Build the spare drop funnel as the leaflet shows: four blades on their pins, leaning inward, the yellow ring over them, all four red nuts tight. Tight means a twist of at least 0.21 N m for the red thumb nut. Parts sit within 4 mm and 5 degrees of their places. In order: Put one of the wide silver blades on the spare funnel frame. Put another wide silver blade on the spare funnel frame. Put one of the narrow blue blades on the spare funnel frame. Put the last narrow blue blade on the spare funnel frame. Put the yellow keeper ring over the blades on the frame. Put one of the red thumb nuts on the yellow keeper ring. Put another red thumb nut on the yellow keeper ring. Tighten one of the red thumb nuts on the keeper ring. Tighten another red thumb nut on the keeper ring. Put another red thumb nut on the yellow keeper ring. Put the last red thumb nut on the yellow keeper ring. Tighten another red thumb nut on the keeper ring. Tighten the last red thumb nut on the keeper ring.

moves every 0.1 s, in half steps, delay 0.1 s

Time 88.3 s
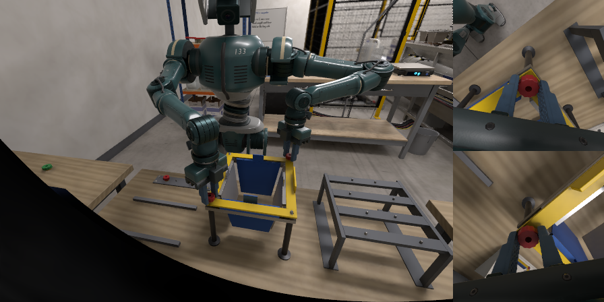C531 R487607359498600500568501573027e446548423 L554607409499600500545500411028e625542433

hold
R498500500500500500510 L500500502500500500510
hold
hold
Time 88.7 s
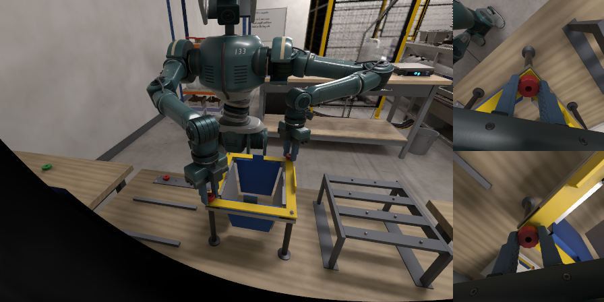C531 R486608359498600500571501571035e445548423 L554607409499600500542500409034e625542433

hold
R502500500500496500500 L500500498500496500500
R502500500500462500500 L500500500500462500500
R500500500500418500500 L500500500500418500500
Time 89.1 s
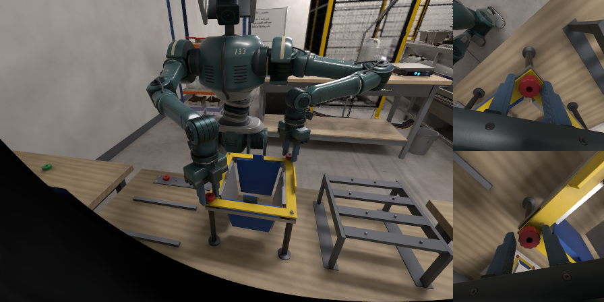C531 R486608359498600500570501571037e445548423 L554607409499600500542500409038e625542433

R500500500500392500500 L500500500500392500500
R500500500500386500500 L500500500500384500500
R502500500500384500500 L500500500500384500500
R500500500500384500500 L500500500500384500500
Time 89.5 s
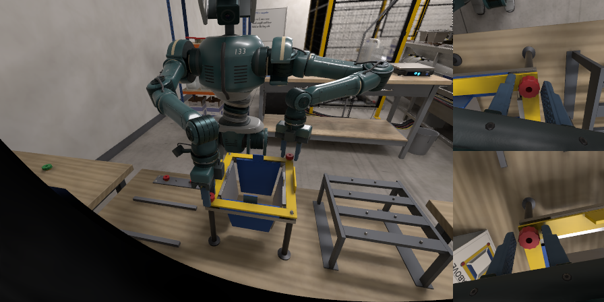C531 R486608359498600500509500600037e445547423 L554607409499600500590501457038e625542433

R500500500500384500500 L500500500500384500500e498496498
R500500500500384500500 L500500500500384500500
R500500500500384500500 L500500498500384500500
R500500500500384500500 L500500500500384500500
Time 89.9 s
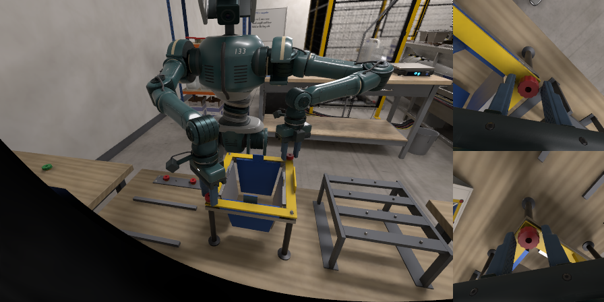C531 R486608359498600500425499566037e445546423 L554607409499600500588501548038e625542433

R500500500500384500500 L500500500500384502500
R500500500500384500500 L498500500500384502500
R500498500500384498500 L500500500500384500500
R500500500500384498500 L500500500500384500500
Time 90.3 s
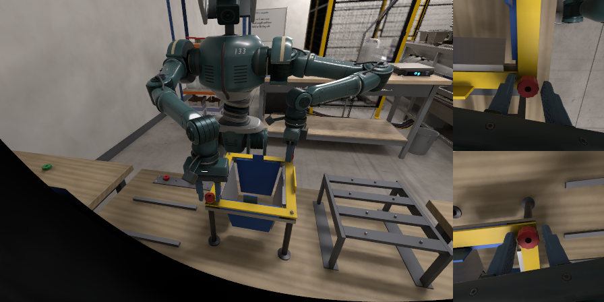C531 R486608360498600500401498488037e445546422 L554607409498600500523501597038e625543434

R500500500500384500500 L500500500500384500500
R500500500500384500500 L500500500500384500500e500496498
R502500500500384500500 L500500500500384500500
R500500500500384500500 L500500500500384500500
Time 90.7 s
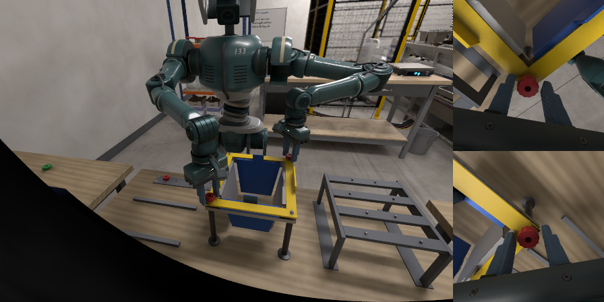C531 R486607360498600500434499425037e445545422 L554607409499600499452500588038e625543434

R500500500500384500500 L500500500500384500500
R500500500500384500500 L500500500500384500500
R500500500500384500500 L500500500500384500500
R500500500500384500500 L500500500500386500500
